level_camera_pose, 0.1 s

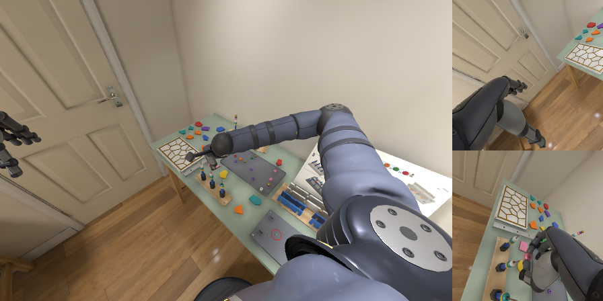R -66 494 429, 0 100 0, -43 0 90, 4, tips 18 33 106, 18 60 108, 7 44 65, -10 42 57, -22 41 52. L -441 232 235, 0 100 0, 51 0 -86, 96, tips 15 12 123, 21 -106 124, 4 -106 125, -13 -107 122, -28 -104 102. Base. Head -31 44. Camera 670, 0 69 73, 100 0 0
R484623357500600500457500590004t500500500i500500500m500500500r500500500l500500500 L390558309500600500551500414096t500500500i500500500m500500500r500500500l500500500 B500500500 E500500

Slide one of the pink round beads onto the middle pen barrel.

R483624357500600500457500590000t500501499i501495498m500499500l501499501 E501500
